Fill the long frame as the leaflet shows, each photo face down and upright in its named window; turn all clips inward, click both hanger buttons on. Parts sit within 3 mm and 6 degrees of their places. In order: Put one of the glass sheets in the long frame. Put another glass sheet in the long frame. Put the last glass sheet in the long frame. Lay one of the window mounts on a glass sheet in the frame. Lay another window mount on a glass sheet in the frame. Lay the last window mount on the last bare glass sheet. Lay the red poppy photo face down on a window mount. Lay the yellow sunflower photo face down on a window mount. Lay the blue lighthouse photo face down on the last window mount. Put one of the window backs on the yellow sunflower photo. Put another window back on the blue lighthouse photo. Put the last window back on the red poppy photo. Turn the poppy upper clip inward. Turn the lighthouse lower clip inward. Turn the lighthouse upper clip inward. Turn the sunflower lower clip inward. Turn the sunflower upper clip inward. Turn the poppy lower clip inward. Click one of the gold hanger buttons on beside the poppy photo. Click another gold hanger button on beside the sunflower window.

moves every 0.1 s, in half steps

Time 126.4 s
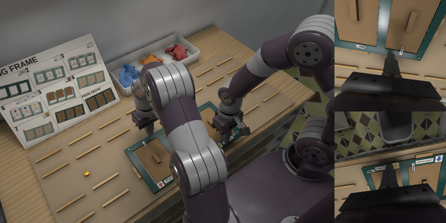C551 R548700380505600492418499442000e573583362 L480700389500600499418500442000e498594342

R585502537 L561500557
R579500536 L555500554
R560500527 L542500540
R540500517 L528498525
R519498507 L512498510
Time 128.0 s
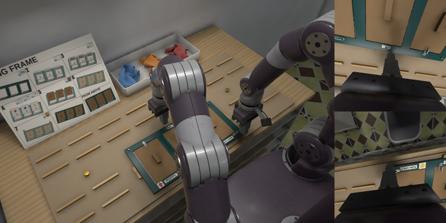C551 R564700388506600493418501442000e581582365 L492700401500600500418500442000e505599349

R502514498500500502500 L501516496502502500500
R503516496 L500520498
R502514498500502500500 L502518498
R500508502 L505510495
R495502505 L506502491
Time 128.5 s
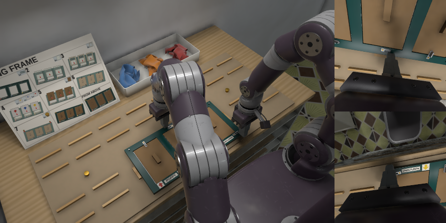C551 R565704389505600493418500443000e580584368 L492705400500600500418500443000e504601350

R488500508 L511498486
R484500511 L517498485
R481498507 L520500489
R482498501 L519498495
R484498497 L514498500
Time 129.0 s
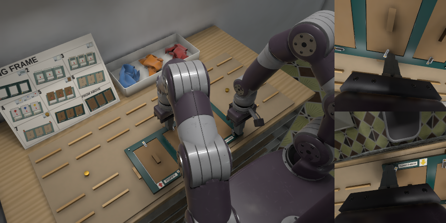C551 R560704391505600493418500443000e577585370 L497705398500600501418500443000e507599349

R489498494 L512498502
R495498493 L508498503
L504498501500500500500
R502492500 L498490498
R507482505 L493482491
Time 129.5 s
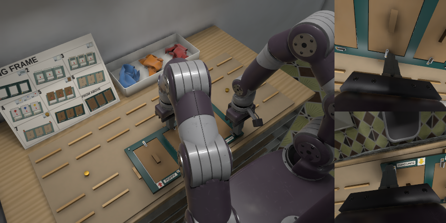C551 R559703391505600493418500443000e577585369 L497704398500600500418500443000e507599349

R501476508 L496476485500500500500
R485476514502500502500 L502476474
R458484529 L513484449498500500500
R436496544504500503500 L523492425496500497500
R422500551 L530498412494500497500
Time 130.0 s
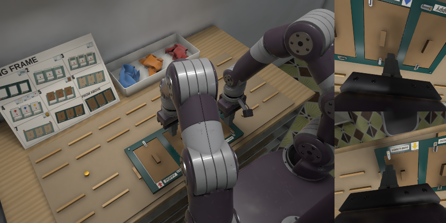C551 R549700399503600494418500443000e575585371 L501700385501600499418500443000e509591342

R417500555504500503500 L531498406494500497500
R417500557506500503500 L531498402495500495500
R417500557507500505500e475518516 L534500400495500495500e511468461
R415500556 L533500402494500497500
R419502555506500503500 L530498408494500497500
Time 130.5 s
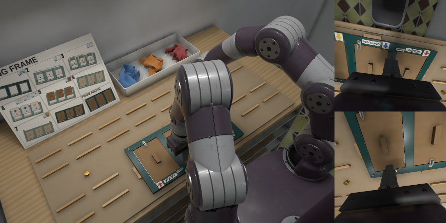C551 R526700414502600498418500443000e562594379 L510700359503600495418500443000e513582330

R436502544 L523498427494500497500
R456500529503500505500 L516498452
R479498515 L510500475
L504500490
hold
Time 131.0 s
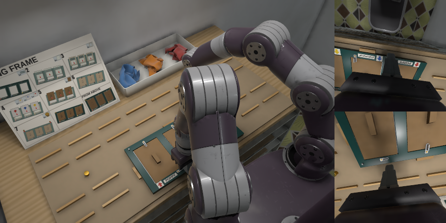C551 R518700420500600500418499443000e557599383 L512700350504600493418500443000e514580325

R502500498
hold
R502508498 L500506500
R503518496 L500516502498502500500
R501522496 L499520504
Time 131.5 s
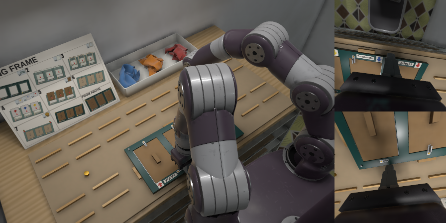C551 R518703420500600500418499443000e556600383 L512703351505600492417500444000e514581327

R501520496502502498500 L497518504
R505512493 L498510502
R508504489 L495504505
R513498486 L490500510
R517498485 L486498512
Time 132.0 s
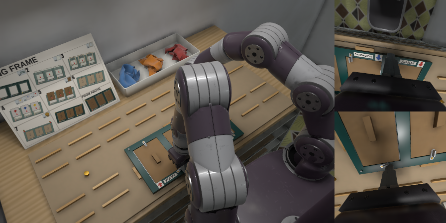C551 R520705417500600501417501444000e556600383 L510705353505600492417500444000e512584330

R518498489 L483498507
R519498495 L482498501
R516498501 L487498496
R511498504 L491500494500500500500
R508498503 L495500495
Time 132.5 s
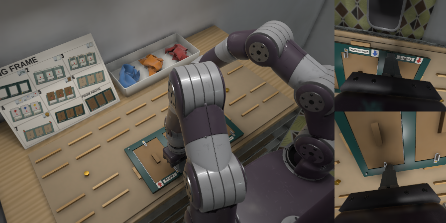C551 R523705417500600500417500444000e558599382 L506705353505600493417500444000e510584330

L497498495
R500492498 L505492497
R495482495 L510482502
R491470492 L513472506
R490466490 L513468506
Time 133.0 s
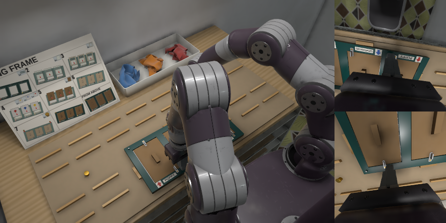C551 R522701416500600501417500444000e559597381 L508701354505600492417500444000e511582328

R491468492 L510470504
R493474495 L508476503
R494486497 L506486503
L502494500
hold
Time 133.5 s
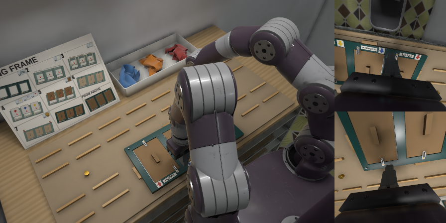C551 R521697415500600501417501444000e559595379 L509696355505600492417500444000e513580325

hold
R515500509500500500514 L484500497500500500514
R531500522500498500517 L464500498502500500511
R548502539 L438502497
R564502554500500500513 L416504495502500502507
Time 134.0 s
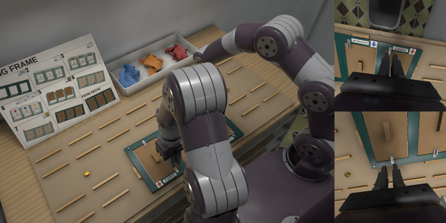C551 R527697420500600500418500443017e562595382 L501697355505600493417501444011e509580325

R571504561500500500500 L403504495504498503500
R573506561500498500500 L401504495504498503508
R575506562 L401504495501500504500
R575508562 L401504495501500504504
R573510561 L401504495503500505500
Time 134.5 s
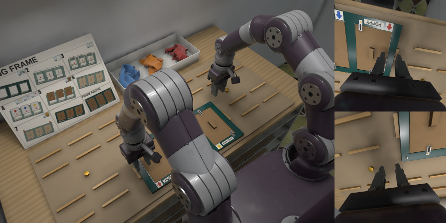C551 R547700438500600500418500443030e572597392 L474698354505600495418501443030e494584324

R569508559500498500500 L401504495
R555506546 L401506495501498504500
R536504529 L399506495503498505500
R518502513502500498500 L399506495503500505500
R506498503 L401506495503500505500
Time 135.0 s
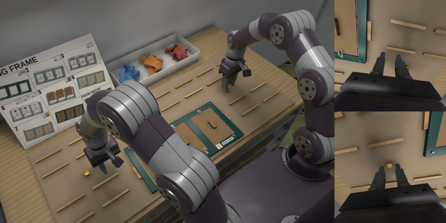C551 R559702449500600500419500442030e578601398 L444700353503600498418501442030e480591324

L401506495
L408506494501498504500
L428504496
L452504498501500504500
L478500500
